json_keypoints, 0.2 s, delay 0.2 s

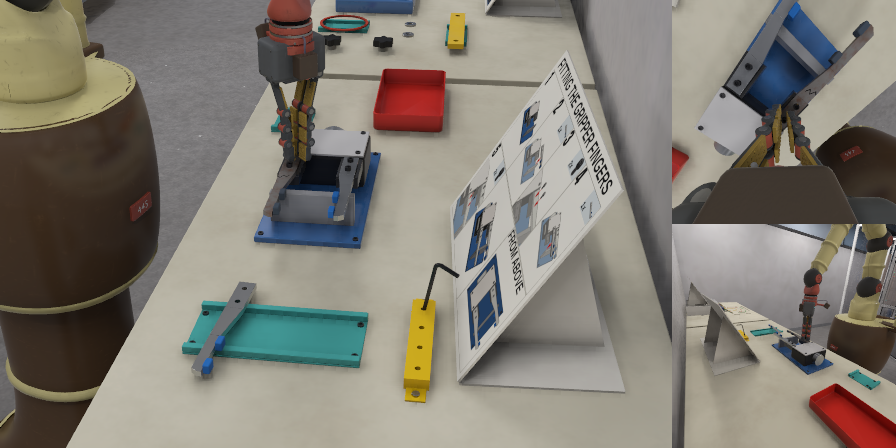R 457 67 91, -1 0 -100, -56 -83 0, 8. Base. Camera 984 -1097 691, -32 80 -50, 93 36 -1
{"arm": {"points": [457.2, 66.8, 210.8, 464.4, 78.2, 90.7, 448.8, 55.0, 90.9]}, "base": [0.0, 0.0, 0.000]}

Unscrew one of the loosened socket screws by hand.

{"arm": {"points": [458.2, 70.3, 211.3, 457.7, 82.5, 91.2, 457.4, 56.4, 91.4]}, "base": [0.1, -0.2, 0.000]}
